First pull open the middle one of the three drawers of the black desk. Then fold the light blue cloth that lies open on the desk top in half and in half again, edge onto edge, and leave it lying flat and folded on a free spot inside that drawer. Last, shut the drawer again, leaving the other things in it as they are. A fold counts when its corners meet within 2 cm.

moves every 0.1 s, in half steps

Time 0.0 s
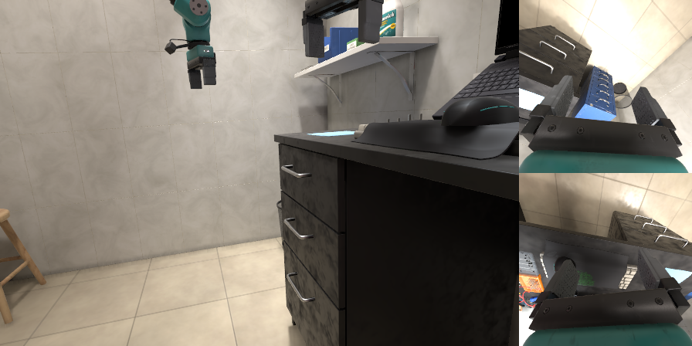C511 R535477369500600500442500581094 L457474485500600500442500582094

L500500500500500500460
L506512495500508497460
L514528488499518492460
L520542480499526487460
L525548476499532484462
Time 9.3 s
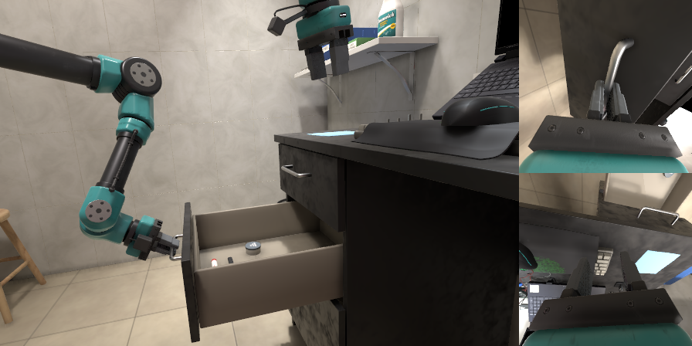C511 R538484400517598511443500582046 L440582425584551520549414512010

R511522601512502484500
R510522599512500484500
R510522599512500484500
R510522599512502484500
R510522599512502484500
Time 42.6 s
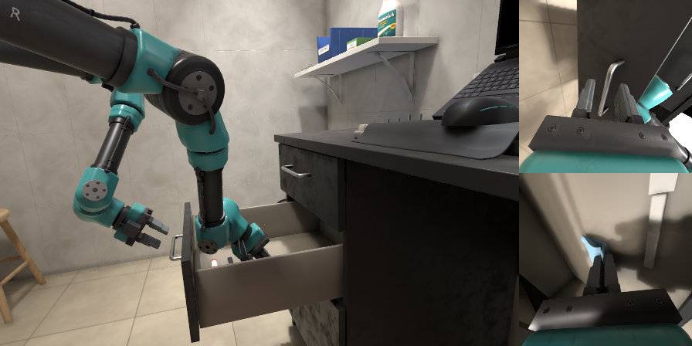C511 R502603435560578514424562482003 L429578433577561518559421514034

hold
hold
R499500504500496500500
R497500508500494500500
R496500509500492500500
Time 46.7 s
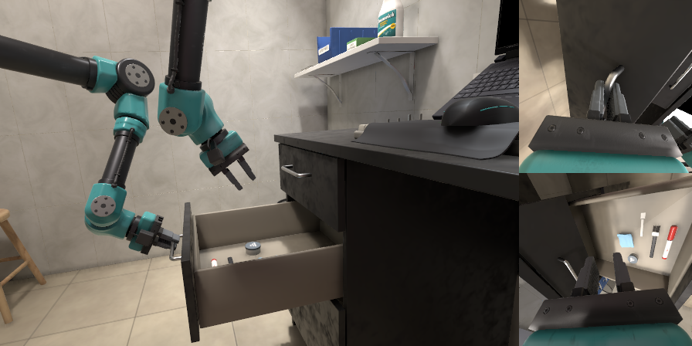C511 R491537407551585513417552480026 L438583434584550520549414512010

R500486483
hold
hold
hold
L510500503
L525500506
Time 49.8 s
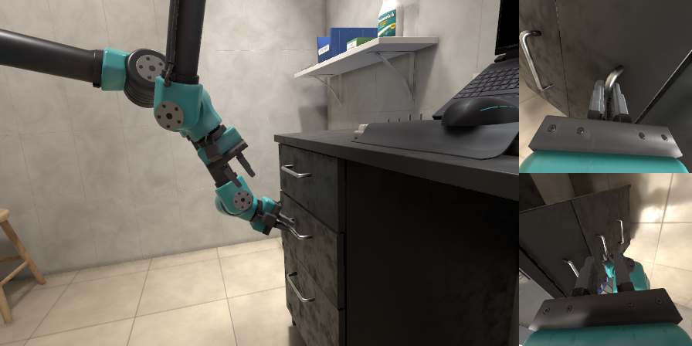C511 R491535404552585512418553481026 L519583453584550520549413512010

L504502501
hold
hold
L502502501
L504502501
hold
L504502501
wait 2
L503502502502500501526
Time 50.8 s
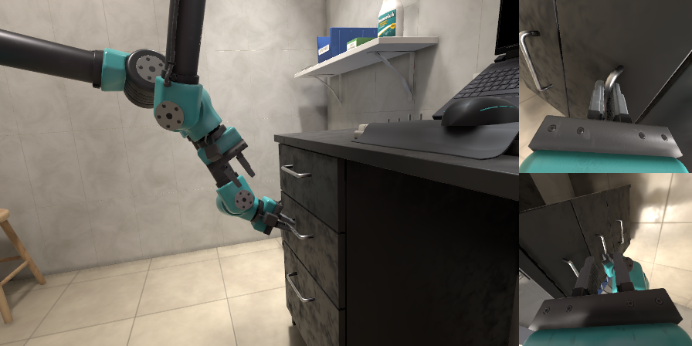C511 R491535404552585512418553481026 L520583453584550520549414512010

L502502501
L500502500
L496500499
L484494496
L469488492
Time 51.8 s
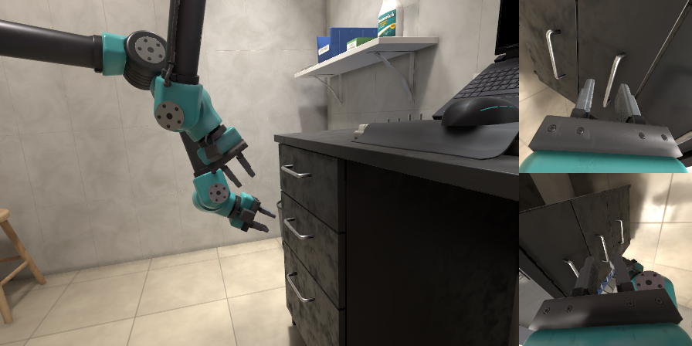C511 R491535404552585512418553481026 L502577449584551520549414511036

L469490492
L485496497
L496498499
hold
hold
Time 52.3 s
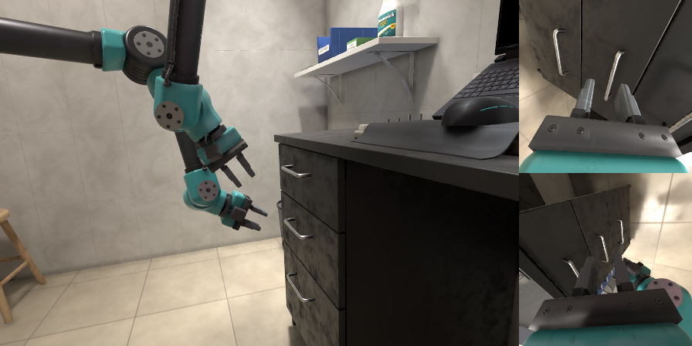C511 R491535404552585512418553481026 L498576448584550520549414511036

hold
hold
hold
hold
hold
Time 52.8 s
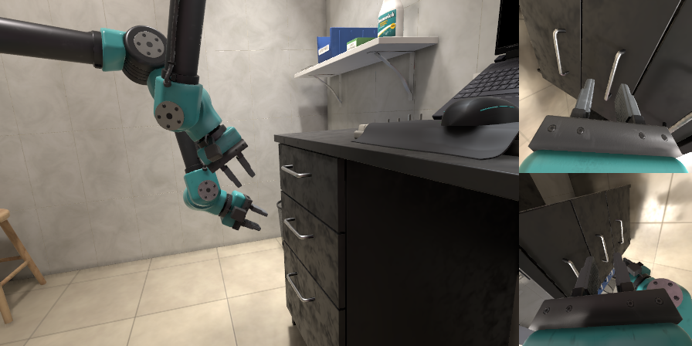C511 R491535404552585512418553481026 L498576448584551520549414511036

hold
hold
hold
hold
hold
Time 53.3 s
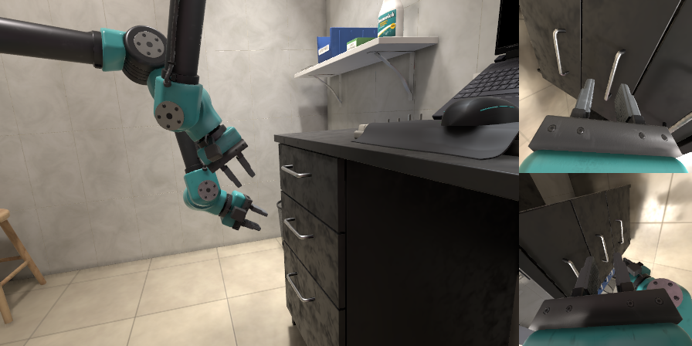C511 R491535404552585512418553481026 L498576448584551520549414511036

done
